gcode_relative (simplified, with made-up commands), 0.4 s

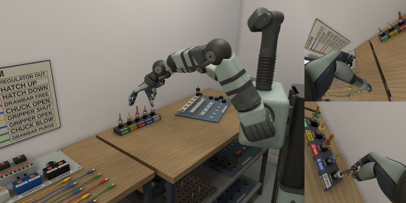R 687 -386 1012, -1 0 -100, 100 -9 -1, 0, tips 13 31 105, 13 48 106, 6 37 54, -8 36 48. L 571 72 1155, 0 0 -100, -100 0 0, 81, tips 13 10 103, 18 -89 104, 3 -89 105, -11 -90 102. Base. Camera 144 1107 1579, 32 -88 -35, -94 -33 -3

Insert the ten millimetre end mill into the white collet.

T1 G91 G1 X-0.3 Y-1.8 Z-0.4
